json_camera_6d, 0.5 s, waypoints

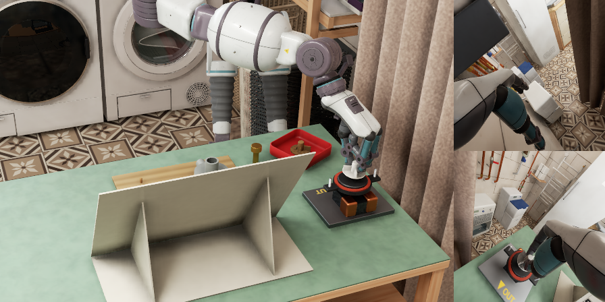R 285 26 1683, -2 85 53, 66 42 -63, 0, tips 22 44 152, 24 74 154, 9 55 79. L 923 -224 1963, -3 85 53, -12 -53 84, 119, tips 21 13 152, 30 -130 154, 6 -130 154. Camera 1035, 2 -85 -53
{"right": {"position": [0.285, 0.026, 1.683], "rotation": [0.755, -0.335, 0.563, 0.655, 0.415, -0.631], "gripper": 0.000, "thumb": [0.022, 0.044, 0.152], "index": [0.024, 0.074, 0.154], "middle": [0.009, 0.055, 0.079]}, "left": {"position": [0.923, -0.224, 1.963], "rotation": [-0.993, 0.040, -0.111, -0.115, -0.533, 0.838], "gripper": 0.119, "thumb": [0.021, 0.013, 0.152], "index": [0.030, -0.130, 0.154], "middle": [0.006, -0.130, 0.154]}}

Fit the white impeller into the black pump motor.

{"right": {"position": [0.286, 0.029, 1.685], "rotation": [0.755, -0.336, 0.563, 0.656, 0.415, -0.631], "gripper": 0.000, "thumb": [0.025, 0.062, 0.146], "index": [0.027, 0.056, 0.148], "middle": [0.009, 0.055, 0.079]}, "left": {"position": [0.923, -0.224, 1.963], "rotation": [-0.993, 0.040, -0.111, -0.115, -0.533, 0.838], "gripper": 0.119, "thumb": [0.021, 0.013, 0.152], "index": [0.030, -0.130, 0.154], "middle": [0.006, -0.130, 0.154]}}
